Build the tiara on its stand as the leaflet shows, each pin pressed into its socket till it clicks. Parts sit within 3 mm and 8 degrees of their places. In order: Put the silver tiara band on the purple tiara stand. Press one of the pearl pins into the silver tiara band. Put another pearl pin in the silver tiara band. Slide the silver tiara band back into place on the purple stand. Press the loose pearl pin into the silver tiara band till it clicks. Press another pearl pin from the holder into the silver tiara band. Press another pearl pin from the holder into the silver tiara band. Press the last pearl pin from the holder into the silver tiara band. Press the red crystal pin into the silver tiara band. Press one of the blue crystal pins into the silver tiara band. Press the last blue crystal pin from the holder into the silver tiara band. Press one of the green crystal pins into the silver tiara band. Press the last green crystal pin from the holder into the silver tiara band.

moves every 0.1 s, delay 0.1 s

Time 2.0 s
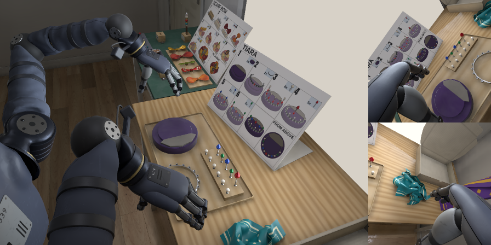C541 R492620326500600500600500490096t515488623i521606624m504606625r487607622l472604602e469582248 L480623432500600500400500510096t515512623i521394624m504394625r487393622l472396602e380595447

hold
R500498500 L500498500
R500494500e500494500 L500493500e500494500
R500488500e500487500 L500487500e500486500
R500482499e500481500 L499482499e500481500
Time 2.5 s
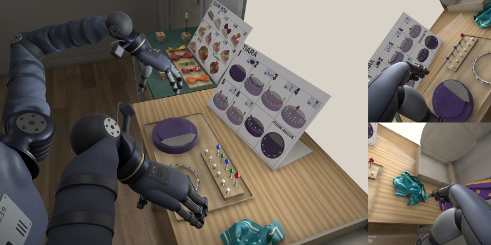C541 R492618326500600500600500490096t515488623i521606624m504606625r487607622l472604602e469581248 L480621432500600500400500510096t515512623i521394624m504394625r487393622l472396602e380594447

R499477499e500478500 L499477499e500479500
R499472500e499476500 L500473500e502478500
R500475500e499478500 L500475500e501479500
R500481500e500481500 L500481500e500481500
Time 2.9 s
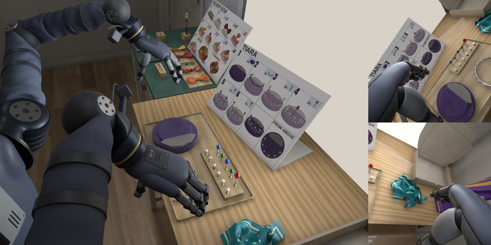C541 R492608326500600500600500490096t515488623i521606624m504606625r487607622l472604602e469572248 L480610432500600500400500510096t515512623i521394624m504394625r487393622l472396602e380585447

R500482500e500481500 L500481500e500481500
R500481500e500481500 L500481500e500481500
R500480499e500481500 L500481499e500481500
R500481499e500481500 L500481499e500481500
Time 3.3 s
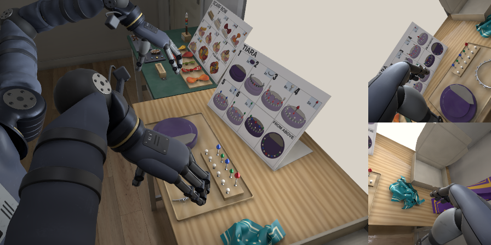C541 R492599326500600500600500490096t515488623i521606624m504606625r487607622l472604602e468563248 L480602432500600500400500510096t515512623i521394624m504394625r487393622l472396602e380577447

R500481500e500481500 L500481500e500481500
R500481500e500481500 L500481500e500481500
R500481500e500481500 L500481500e500481500
R500481500e500481500 L500481500e500481500
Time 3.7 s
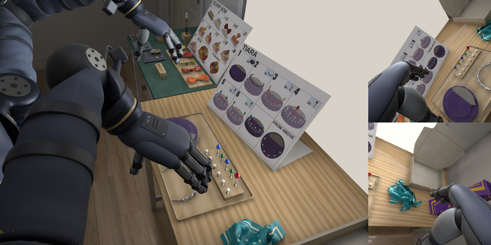C541 R492591326500600500600500490096t515488623i521606624m504606625r487607622l472604602e468555248 L480594432500600500400500510096t515512623i521394624m504394625r487393622l472396602e380568447

R500481500e500481500 L500481500e500481500
R500482499e500481500 L500481499e500481500
R500482499e500481500 L500482499e499481500
R500484500e501483500 L500484500e499481500
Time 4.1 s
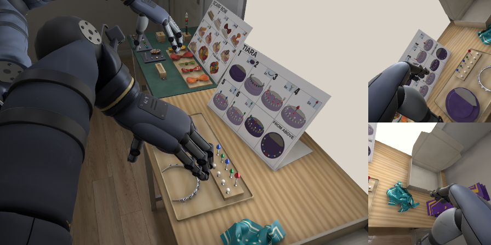C541 R492583326500600500600500490096t515488623i521606624m504606625r487607622l472604602e468546248 L480585432500600500400500510096t515512623i521394624m504394625r487393622l472396602e381560447

R499489500e502486500 L499489500e498483500
hold
L500499500
hold
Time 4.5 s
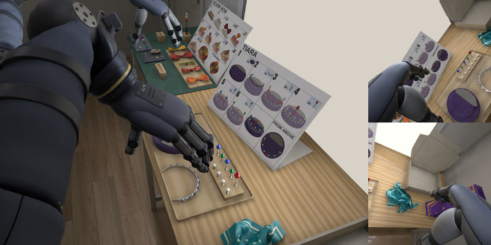C541 R492579326500600500600500490096t515488623i521606624m504606625r487607622l472604602e469540248 L480582432500600500400500510096t515512623i521394624m504394625r487393622l472396602e380553447

hold
hold
hold
B501500505
B502500514
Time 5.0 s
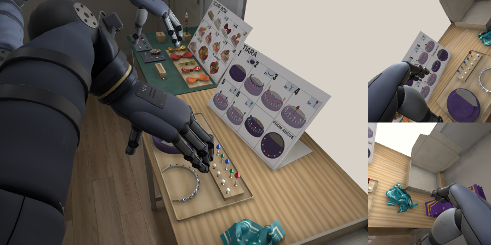C541 R492579326500600500600500490096t515488623i521606624m504606625r487607622l472604602e469541248 L480582432500600500400500510096t515512623i521394624m504394625r487393622l472396602e380554447

B504500524
L499500501 B506500534
R500500502 B508500543
L499500501 B509500551
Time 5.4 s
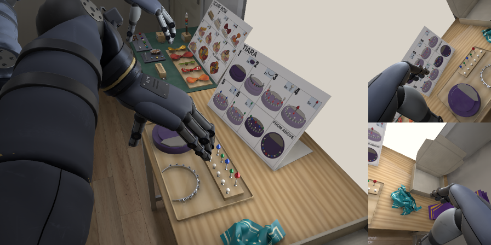C541 R493579333500600500600500497096t515488623i521606624m504606625r487607622l472604602e475541254 L474582438500600500400500503096t515512623i521394624m504394625r487393622l472396602e373554447

B510501558
B512501565
B513501570
L500500501 B513501574
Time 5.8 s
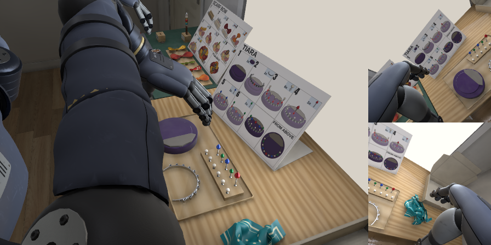C541 R493579352500600500599500514096t515488623i521606624m504606625r487607622l472604602e489541271 L455582452500600500401500486096t515512623i521394624m504394625r487393622l472396602e355554443

R500500501 B513501577
B514501579
R499499500 B515501580
B515501580
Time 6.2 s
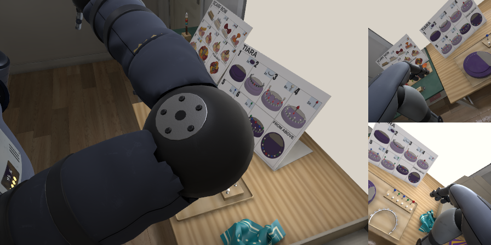C541 R488579377500600500593500537096t515488623i521606624m504606625r487607622l472604602e503541297 L428582466500600500407500463096t515512623i521394624m504394625r487393622l472396602e332554433

B514501578
B513501575
B512501570
B511501565
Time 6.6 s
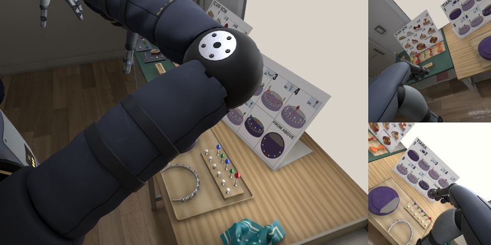C541 R477579401500600500582500558096t515488623i521606624m504606625r487607622l472604602e510541326 L398582473500600500418500442096t515512623i521394624m504394625r487393622l472396602e312554418

B511501559
R501500499 B510501552
B508501543
B506500534
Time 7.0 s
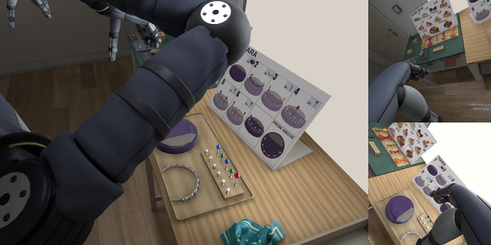C541 R464579417500600500570500572096t515488623i521606624m504606625r487607622l472604602e511540350 L374582473500600500430500428096t515512623i521394624m504394625r487393622l472396602e300554403

L501499499 B504500525
B503500516
R501499498 L502500499 B501500507
R502500499 L502500500
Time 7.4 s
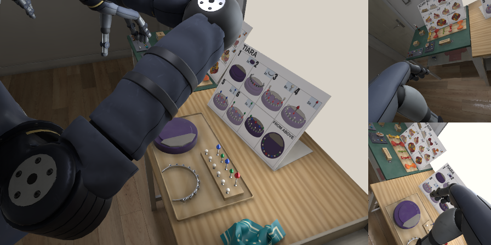C541 R458579423500600500564500577096t515488623i521606624m504606625r487607622l472604602e510541360 L363582471500600500436500423096t515512623i521394624m504394625r487393622l472396602e295554397

hold
hold
hold
hold
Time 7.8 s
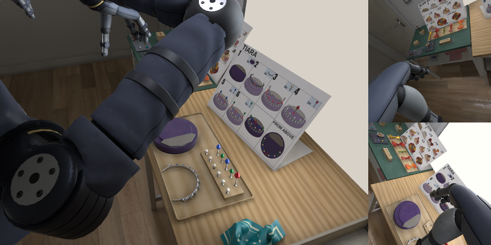C541 R458579423500600500563500577096t515488623i521606624m504606625r487607622l472604602e510541360 L363582471500600500437500423096t515512623i521394624m504394625r487393622l472396602e295554397

hold
Ri501500500r500492501l500499501
Ri502500500m501500500r500462496l502480507
Rm502500500r502437471l505448498
Ri502500500r502447450l507438471
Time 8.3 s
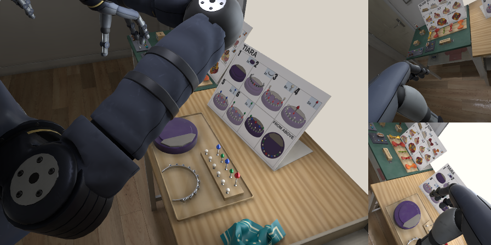C541 R458579423500600500563500577096t515488623i522605624m505606625r487580621l473591608e510541360 L363582471500600500437500423096t515512623i521394624m504394625r487393622l472396602e295554397

Rr502475452l505460452
Rl502487464
Rr501500492l500500483
Rr501500498
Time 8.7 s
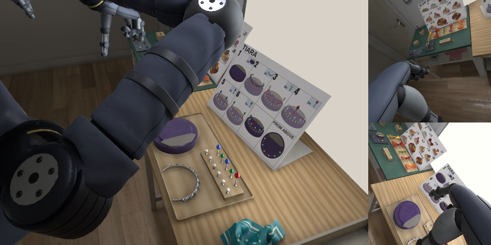C541 R458579423500600500563500577096t515488623i524605624m506606625r490540568l478538564e510541360 L363582471500600500437500423096t515512623i521394624m504394625r487393622l472396602e295554397

Rr500500498l500501497
R498502500500500502500l501501499
R494505501500500505500
R490508501500500508500
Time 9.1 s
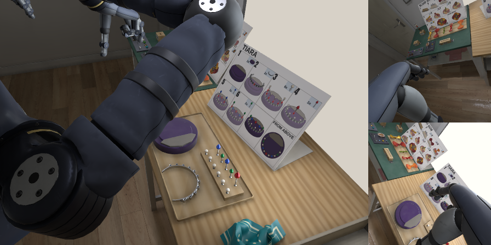C541 R457580423498600500563501577096t515488623i524605624m506606625r490540566l479539560e510541360 L363582471500600500437500423096t515512623i521394624m504394625r487393622l472396602e295554397

R486510501500500511500e504509501
R482512501500500515500
R478513501499501519500e507515502
R473514500499502523500
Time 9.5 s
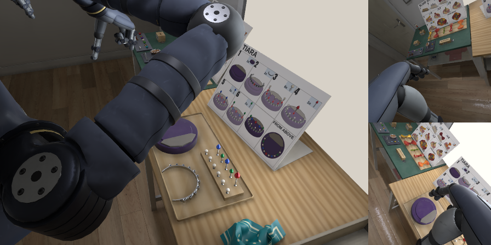C541 R450584423479598500562514577096t515488623i524605624m506606625r490540566l479539560e512546361 L363582471500600500437500423096t515512623i521394624m504394625r487393622l472396602e295554397

R469513499498503526500e508522502
R466511497496504529500
R464507496495505533500e508528501
R462503495493506536500
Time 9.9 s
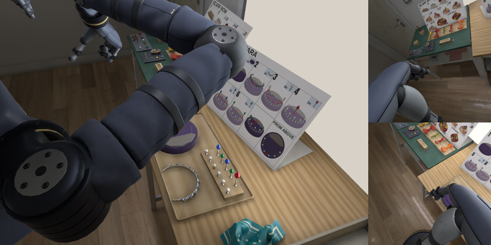C541 R434589423441581498555541573096t515488623i524605624m506606625r490540566l479539560e515555362 L363582471500600500437500423096t515512623i521394624m504394625r487393622l472396602e295554397

R462497495490508538500e507534500
R464490495487510541500e507536498
R468484495485511544500e508539495
R474478496482512546500
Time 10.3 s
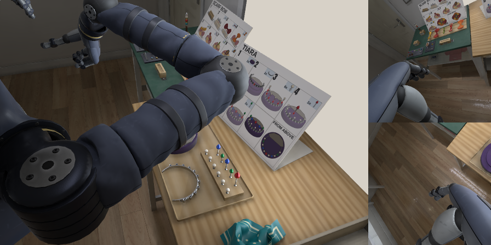C541 R416585421406534500528577557096t515488623i524605624m506606625r490540566l479539560e518570363 L363582471500600500437500423096t515512623i521394624m504394625r487393622l472396602e295554397

R482472499478513548500e504545492
R492469503474513550500e503543489
R503468506471512551500
R515470510469512552500e498549484
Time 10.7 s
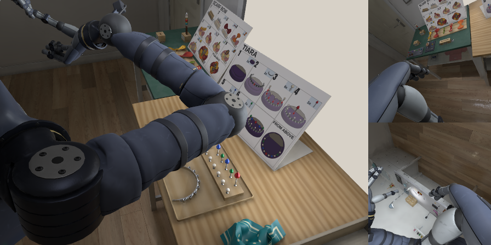C541 R410570422408466520471592526096t515488623i524605624m506606625r490540566l479539560e519588359 L363582471500600500437500423096t515512623i521394624m504394625r487393622l472396602e295554397

R527474515467511554500
R538482519466510555500
R548493521465509556500
R556505522465509557500
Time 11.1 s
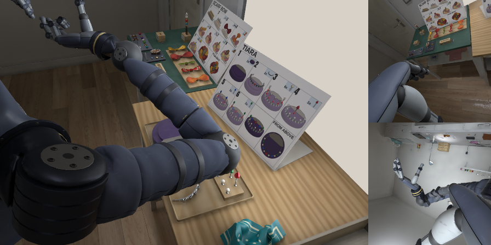C541 R425558431462430560412547498096t515488623i524605624m506606625r490540566l479539560e518608352 L363582471500600500437500423096t515512623i521394624m504394625r487393622l472396602e295554397

R562518521466509558500
R565533517468508559500e482545468
R565548513469509559500
R562559506471511559500e480538466
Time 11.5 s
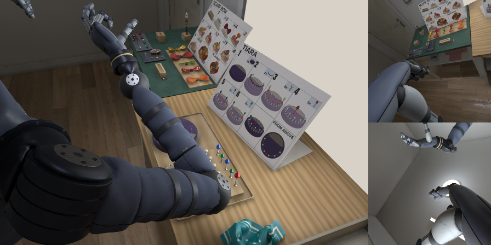C541 R455570440522464591408462508096t515488623i524605624m506606625r490540566l479539560e513626339 L363582471500600500437500423096t515512623i521394624m504394625r487393622l472396602e295554397

R557570499473513558500e480533466
R551572493477515554500e480527469
R545565490480518548500e482519478
R539555490483520541500e485513489
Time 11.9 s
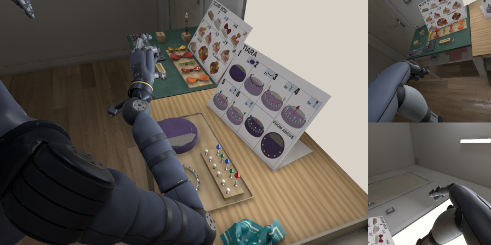C541 R480602439544529585469416545096t515488623i524605624m506606625r490540566l479539560e505640325 L363582471500600500437500423096t515512623i521394624m504394625r487393622l472396602e295554397

R533549489485521536500e487509496
R530546485486521532500e488507498
R529541479486522528500e489506497
R529535473487522524500e491505497
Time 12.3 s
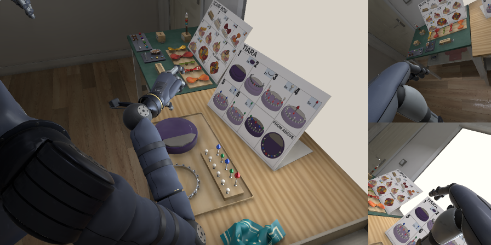C541 R494625432539568561530427562096t515488623i524605624m506606625r490540566l479539560e499645321 L363582471500600500437500423096t515512623i521394624m504394625r487393622l472396602e295554397

R529530469487522520500
R526526467487521517500e493505497
R521524467488519516500
R517522467488518515500e496503497
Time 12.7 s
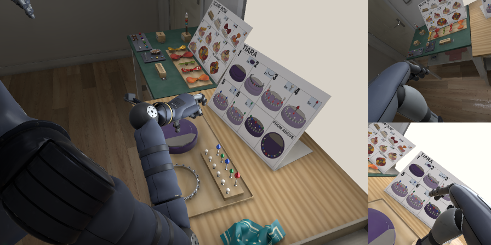C541 R505639417531588536568454557096t515488623i524605624m506606625r490540566l479539560e495647318 L363582471500600500437500423096t515512623i521394624m504394625r487393622l472396602e295554397

R512520468489516513500
R509516470490514511500e497502497
R506514473491512510500
R504512475491510509500
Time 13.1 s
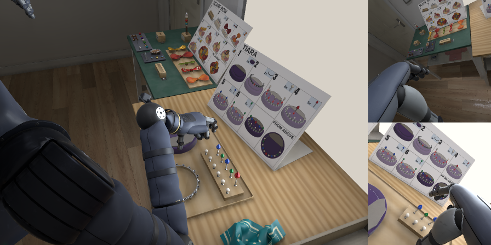C541 R509648403518597516587477544096t515488623i524605624m506606625r490540566l479539560e493649316 L363582471500600500437500423096t515512623i521394624m504394625r487393622l472396602e295554397

R502509479492509508500e499501499
R500507483494508507500
R500506486495506505500
R500504490496504503500
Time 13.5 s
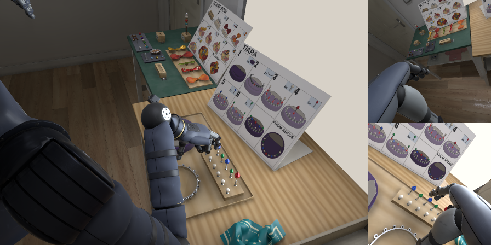C541 R509652393507600505594491534096t515488623i524605624m506606625r490540566l479539560e492649315 L363582471500600500437500423096t515512623i521394624m504394625r487393622l472396602e295554397

R500502494498502502500
hold
hold
R500504500t500501501i500497501m500498500
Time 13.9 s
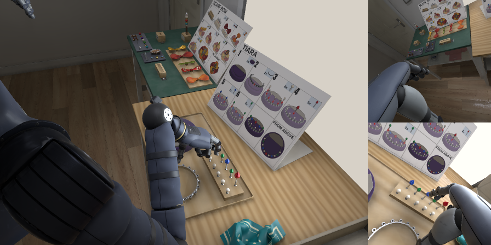C541 R509653391505600502595495532096t515488623i524605624m506606625r490540566l479539560e491650315 L363582471500600500437500423096t515512623i521394624m504394625r487393622l472396602e295554397

R500510500t500510501i500487501m500490500
R500519500t500511501i500486501m500488500
R500527499t500515501i500489500m500488500e497503486
R500529499t500513500i500490500m500488500
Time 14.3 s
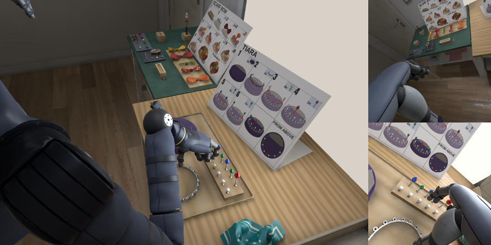C541 R509659391505600502595495532081t515498624i524592626m506596625r490540566l479539560e490651312 L363582471500600500437500423096t515512623i521394624m504394625r487393622l472396602e295554397

R500527499t500513500i500489500m500488500
R500520500t500512500i500489500m500488500
R500513500t500512500i500489500m500488500
R500506500t500510500i500488500m500488500
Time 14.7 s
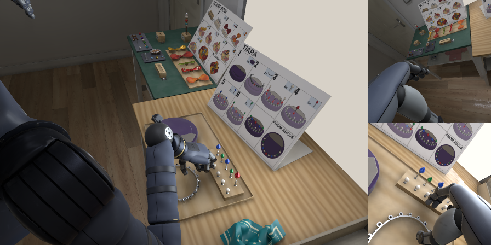C541 R509669391505600502595495532051t515514624i524579626m506581625r490540566l479539560e488652307 L363582471500600500437500423096t515512623i521394624m504394625r487393622l472396602e295554397

R500502500t500509500i500489500m500488500
Rt500508500m500495500
Rt500503500m500495500
Rt500503500
